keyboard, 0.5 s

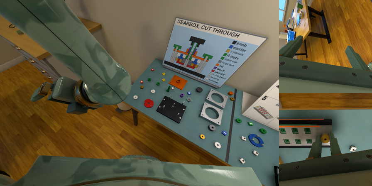R 579 510 -59, 0 100 2, -94 -1 34, 20. L -232 265 145, -85 53 7, 53 83 17, 110. Base. Camera 1312, 0 83 56, 100 0 0

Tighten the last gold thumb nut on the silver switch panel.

R> z15
